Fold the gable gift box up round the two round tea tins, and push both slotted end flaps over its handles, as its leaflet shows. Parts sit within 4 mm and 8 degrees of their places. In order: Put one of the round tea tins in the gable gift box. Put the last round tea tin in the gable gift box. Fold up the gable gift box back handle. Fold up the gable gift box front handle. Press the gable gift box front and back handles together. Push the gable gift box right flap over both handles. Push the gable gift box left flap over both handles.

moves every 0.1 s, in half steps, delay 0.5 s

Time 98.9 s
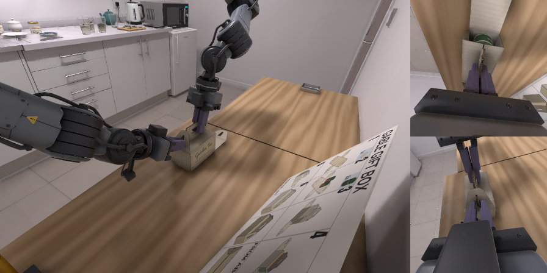C534 R485590366551549570581499441012e396507293 L496591384485597479581500442008e533510468

hold
hold
hold
L500502500
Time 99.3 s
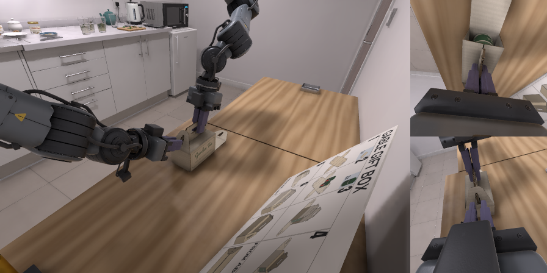C534 R484589365551549570581499441012e395505292 L496591384485597479581500442008e533510468

L500504500
L500506500
L498506502
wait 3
L498504502502500500514
hold
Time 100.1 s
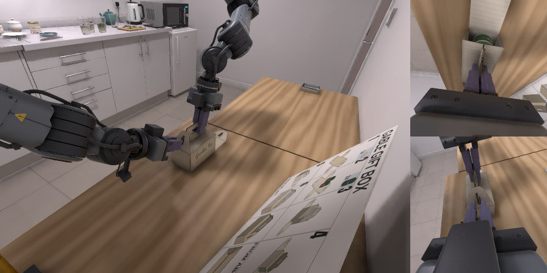C534 R484589365551549570581499441012e395505292 L497591384485597479581500442008e533510469

hold
hold
hold
hold
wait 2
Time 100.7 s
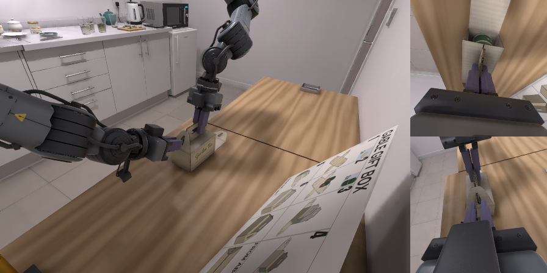C534 R484589365551549570581499441012e395505292 L497591385485597479581500442017e533510469

L500494498
L500486500
L500474502
R500500500 L503464504
L507456505
L510454511
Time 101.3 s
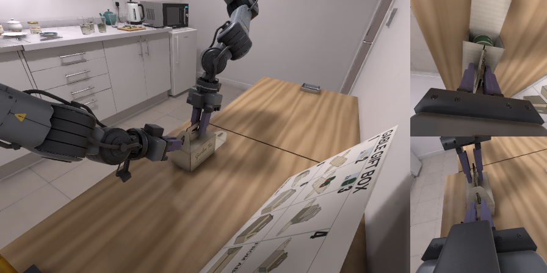C534 R484589365551549570581499441012e395505292 L496591385485597479581500442022e533510468

R500496500498500502500 L510466514498500502500
R500492500496500503505 L513480518494500503503
R500486500493500505500 L518488525491500506500
R498482500489500508500 L524492533489500510496
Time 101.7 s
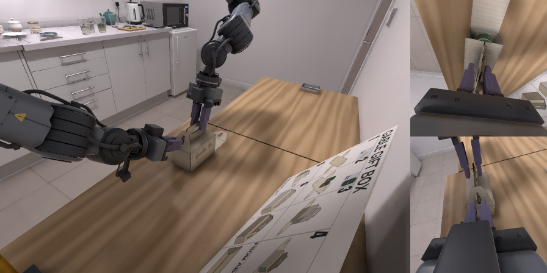C534 R484589365551549570581499441012e395505292 L497585385485597479581500442022e535508469

R500476500487500510500 L531494540487500510500e502468577
R500472498484500511508 L533496543487500510494
R500474498482500511500 L533496543487500510505
R498478498482500513510 L531498543487500508500
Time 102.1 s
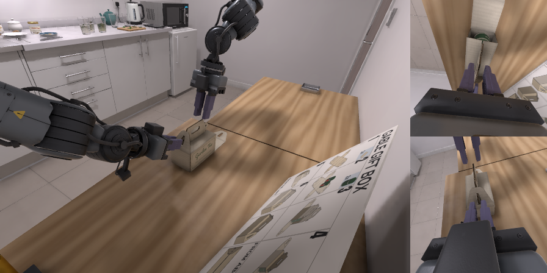C534 R484588364551551569581499441012e394504291 L499578389484596476581499442022e536504477

R500482500482500513500 L531500541489500508500
R502484502482500513500 L529506540489500508500
R505486507482500515500 L531512540489500506500
R508488511482500515504 L531518543491500506503
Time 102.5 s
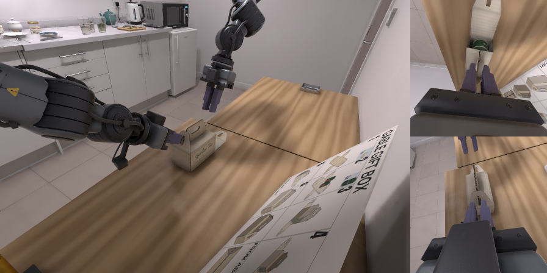C534 R484582364546562563581499441012e394500288 L506577397477592468581500442016e536497493

R510490514482500513500 L531522543491500508500
R513490518482500513500e554516505 L530528544491500508495
R513492520482500513500 L530532544491500506500
R515494520482500513504 L529534542493500505500
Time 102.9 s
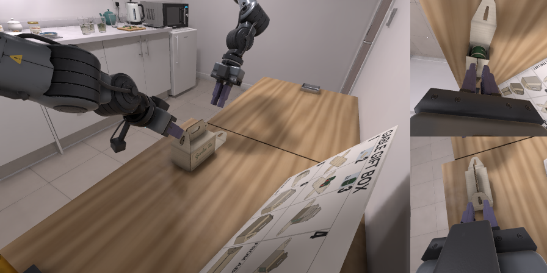C534 R484578364539575553581499441022e398499287 L513578407472587460581500442016e533491505

R513498518482500515500 L526536536493500507500
R515502518482500515500 L523538531491500508500
R516504522482500513500 L520540523491500506500
R516506526480498513500 L515542520491500506500
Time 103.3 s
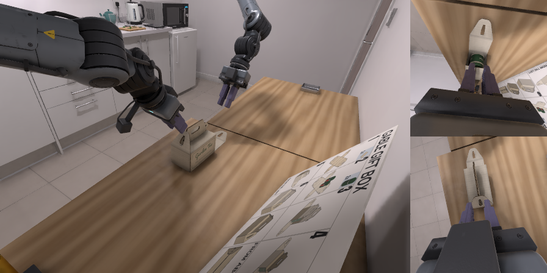C534 R487576369530586541581499441026e409503288 L521584417467582454581500442016e530488511

R516510524480498513500 L508542513493500505500
R516512522482500513503e590506542 L505542505495498505503
R511516518487500510500e574496530 L500546502496498503500
R512520512491500508496 L500546502498500500500
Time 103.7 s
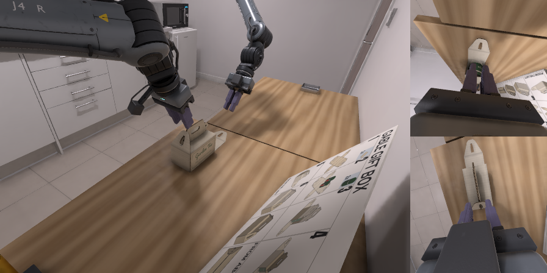C534 R490576372522593530581500441030e424508294 L525591424463578449581500442014e529490512

R508534511e521504517 L500542500
R504544512498500500491 L500534500500500500503
R503544506500500500500 L500524500500500500495
R502540502 L500514500
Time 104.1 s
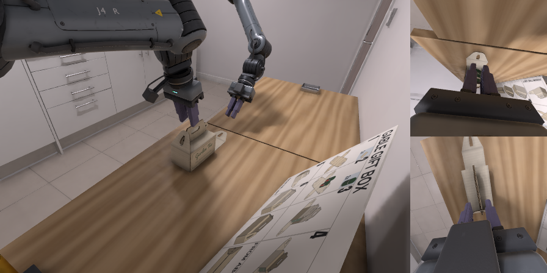C534 R493579378514598517581499442030e442510302 L527601426460573445582501442014e528495508

R504530499 L502506500
R500518500
R498508500
hold
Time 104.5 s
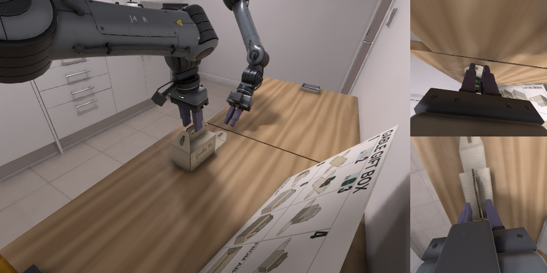C534 R495587380511598514581499442024e444512306 L527609426460573444581500442017e528500503

hold
hold
R502500500500500500492
hold
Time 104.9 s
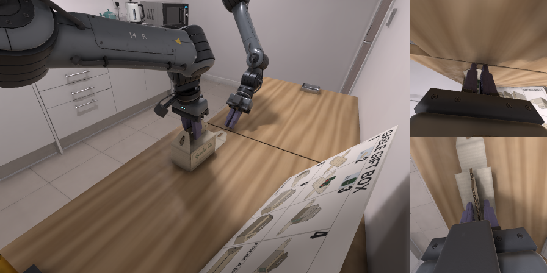C534 R495592380511598515581500442024e443513306 L527610426460573444581500442012e528500503

hold
R500500500500500500492
hold
R500500500500500500496
hold
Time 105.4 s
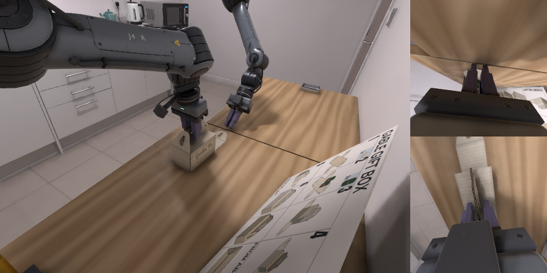C534 R495592380511598515581500442024e443513306 L527610426460573445581500442012e528500503

R500500500500500500497
hold
R500500500500500500497
hold
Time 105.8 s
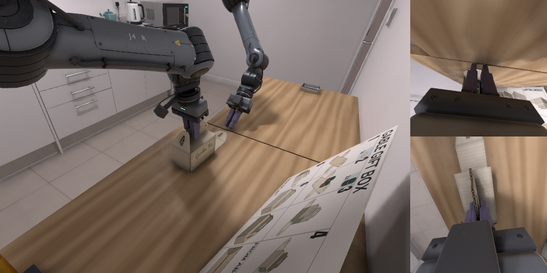C534 R495592380511598515581500442008e443513306 L527610426460573445581500442012e528500503

hold
R500498500
R500494500
R500490500
R500488500
R500484500
R500480500
R502480500
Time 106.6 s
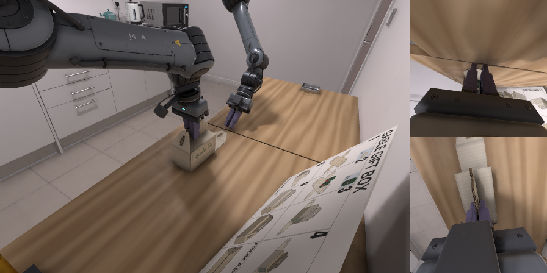C534 R495592380511598515581500442007e443513306 L527610426460573445581500442012e528500503

R504480499
R502482500
R502486500
R500492500
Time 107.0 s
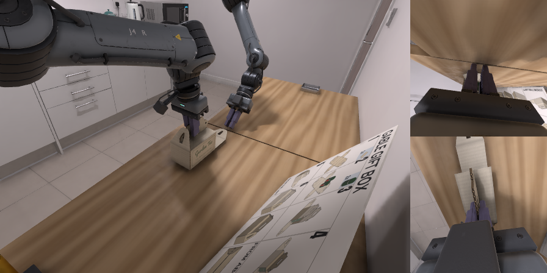C534 R495589380511598515581500442007e444512306 L527610426460573445581500442012e528500503

R500494502
hold
hold
hold
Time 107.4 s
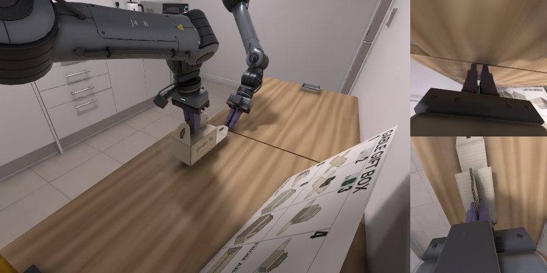C534 R496585380511598515581500442007e445512306 L527610426460573445581500442012e528500503

L497500496
L495500493
L490500489
L488498486
L485498480
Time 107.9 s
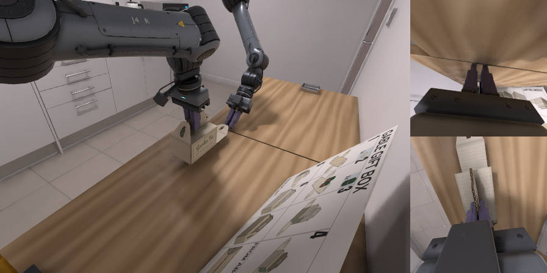C534 R496584380511598515581500442007e445511306 L527610426460573445581500442012e528500503

L484500476
L484500476
L487498482
R500500500 L491498485
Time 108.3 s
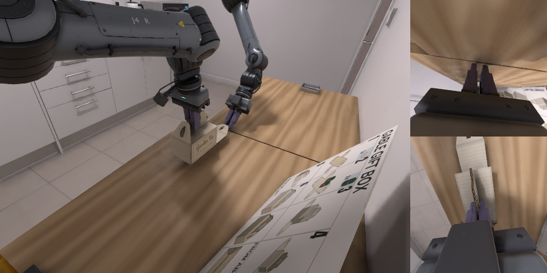C534 R496584380511598515581500442007e445511306 L525610424460573444581500442012e527501502

R500502500 L494500491
R500506500 L497500494
R500508502
R500510500 L500498498
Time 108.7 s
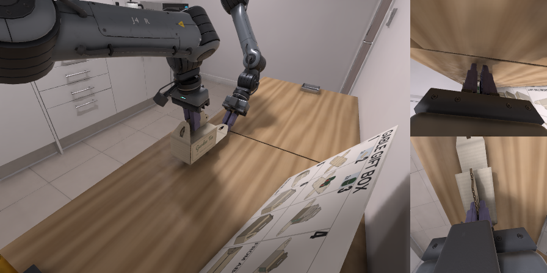C534 R495585380511598514581500442008e445511306 L522610420460573445581500442012e527502501

R498512500 L500496498
R498514500 L500492498
R500514500 L499486496
R502514498 L497482496
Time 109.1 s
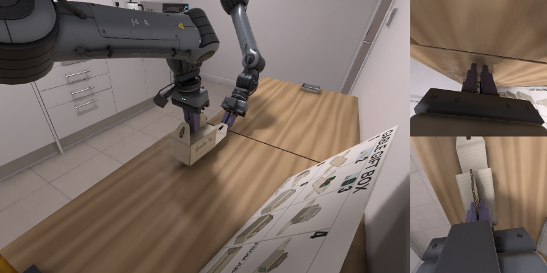C534 R495586380511598514581500442007e445512306 L521610418460573445581500442012e527503501

R500514498 L495482495
R500512500 L493480495498500502500
R500510500 L493480493
R502506502 L494480491498500500500
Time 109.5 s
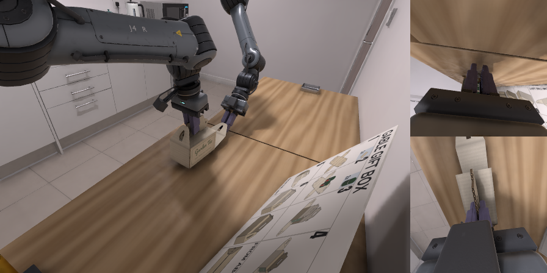C534 R495589380511598515581500442007e444513306 L521608418460573444581500442012e527502502

R500504500 L494480489e507488505
L492480489
L492480489498500502500
L490482489
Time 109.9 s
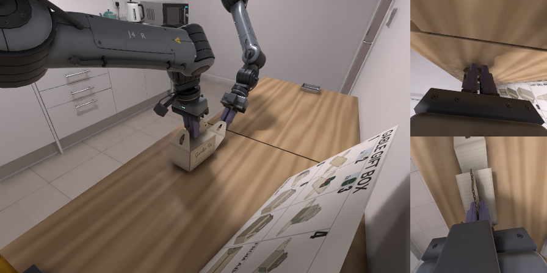C534 R495592380511598515581500442007e443513306 L520604416460572444581500442012e527500504

L490482489498500500500
L490484487496500503500
L490486486
L488488486496500503500
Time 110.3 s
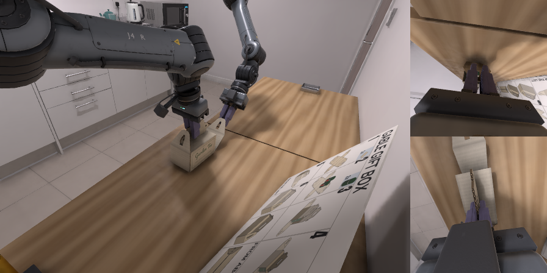C534 R496592380511598515581500442007e443513306 L518599414459572443581500442012e528498505

L488488486494500503500
L487486484495500505500
L487486484495500505500
L489490484494500503500
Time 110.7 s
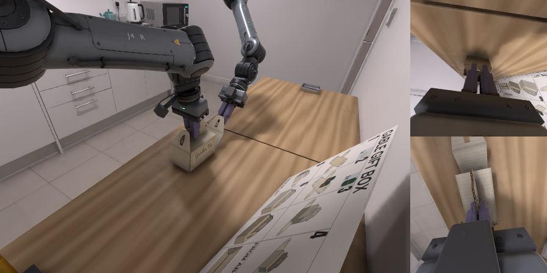C534 R496592380511598515581500442007e443513306 L516596411458570442581500442012e528498505

L489490484494500503500
L487490482494500503500
L487494484496500503500
L490496486496500503500
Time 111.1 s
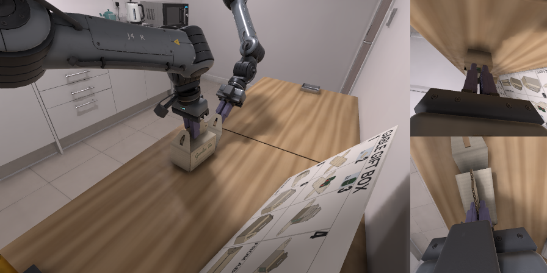C534 R496592380511598515581500442007e443513306 L514593408456566439581500442012e528499505

L492496489496500503500
L495498493
L497498496
hold
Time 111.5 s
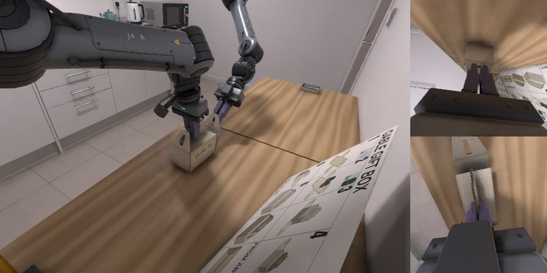C534 R495592380511598515581500442007e443513306 L511591404455563437581500442012e527500504

hold
hold
L498500498498500502500
L497500496496500503500
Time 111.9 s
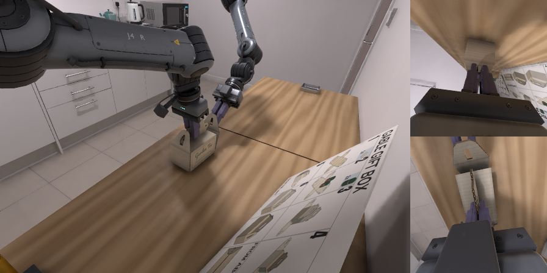C534 R496592380511598515581500442007e443513306 L510591402454562436581500442012e527501503

L497500494496500503500
L495500495496500503500
L495500493496500503500
L494498489496500503500
L492498487496500503500
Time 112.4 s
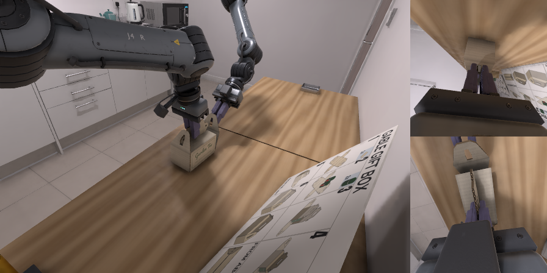C534 R496592380511598515581500442007e443513306 L510591402454561435581500442012e527501503

L492500489494500503500
L492500489494500503500
L492500487496500503500
L492500487497500505500
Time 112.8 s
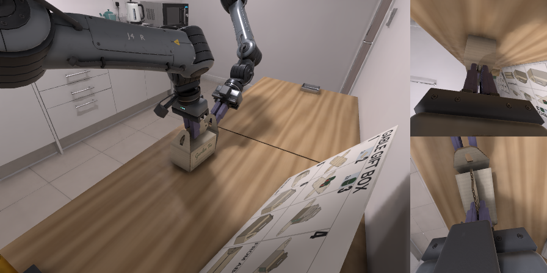C534 R496592380511598515581500442007e443513306 L509591400453558434581500442012e526502502

L492502489495500505500
L492502489494500503500
L492502489496500503500
L492500491496500503500
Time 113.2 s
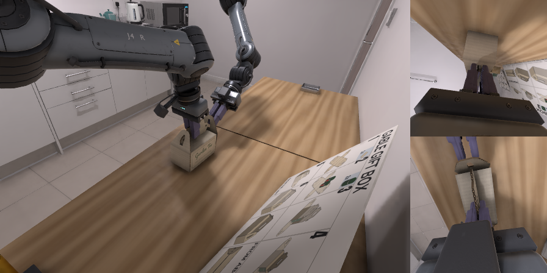C534 R496592380511598515581500442007e443513306 L507590398451555432581500442012e526504501

L493500493
L493502495498500500500
hold
hold
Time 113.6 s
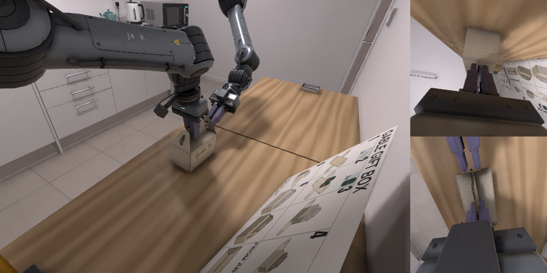C534 R495592380511598515581500442007e443513306 L505591395450551430581500442012e525506499

L495502497500500502500
L495502495
L493502495
L493502493
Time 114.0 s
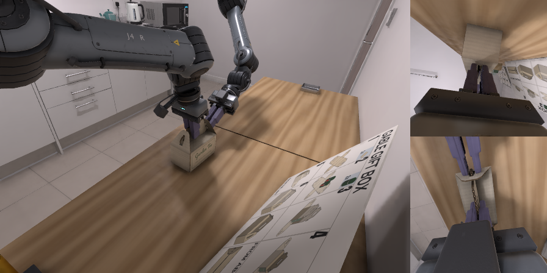C534 R495592380511598515581500442007e442513306 L504591394449549429581500442012e525507498

L492504491
L492504491
hold
hold
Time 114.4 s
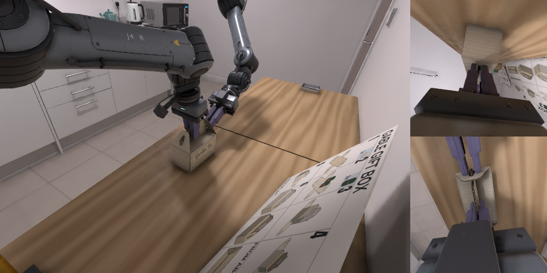C534 R495592380511598515581500442007e442513306 L504591394449549429581500442012e524507498

L495502493
hold
L495502495
L495502495
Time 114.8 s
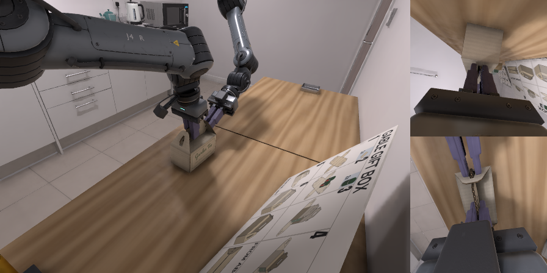C534 R495592379511598515581500442007e442513306 L504591394449549429581500442012e524507498

hold
hold
L495504493
L492504491
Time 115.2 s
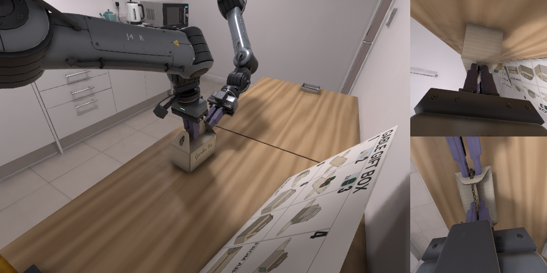C534 R495592379511598515581500442007e442513306 L504591393449549429581500442012e524507498

L492504491
L492506491
hold
L492506491
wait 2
L492504491502500498500
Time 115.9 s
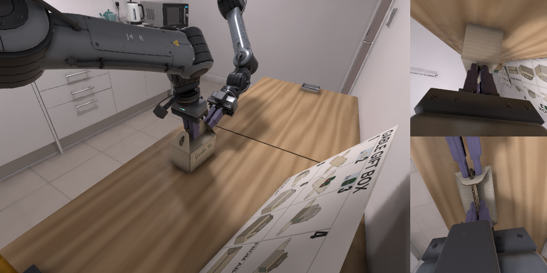C534 R495592379511598515581500442007e442513306 L504591393449548429581501442012e524508497

L492504491503500495500
L493504493509500492500
L493502493513500492500
L493502493513500492500
L493500493511500492500
L493500493509500492500
L493500493505500495500
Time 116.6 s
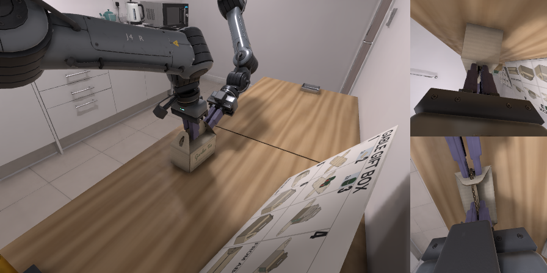C534 R495592379511598515581500442007e442513306 L504591393450552431581500442012e525507498

hold
hold
L495498495
L498496498
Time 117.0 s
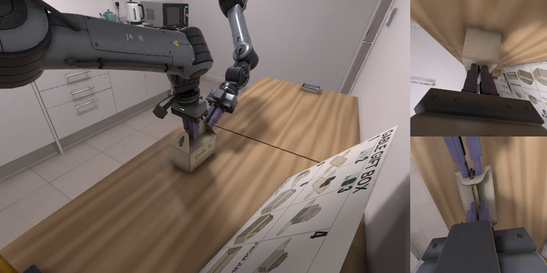C534 R495592379511598515581500442007e442513306 L504591393454561435581500442012e526506498

L501492504
L508488511500500500512
L513484518
L516480522500500500518
L516478524
